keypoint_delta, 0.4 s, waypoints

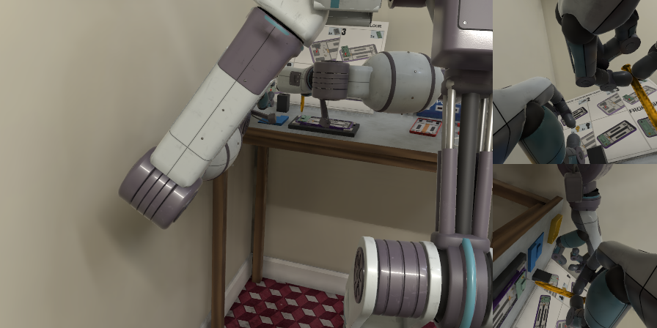R 168 312 1398, 36 23 90, -92 -5 38, 0, tips 24 46 134, 27 68 135, 9 56 79. L 86 352 1493, 44 36 82, 4 91 -42, 3, tips 24 -41 133, 27 -75 135, 9 -54 93. Base. Camera 1254, 1 37 93, 100 -3 0

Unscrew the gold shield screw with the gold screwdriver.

R502497501496502502495502501t501505498i501494497m500499501 L500500500500504498500496502t500500500i500500500m500500499 B500500500
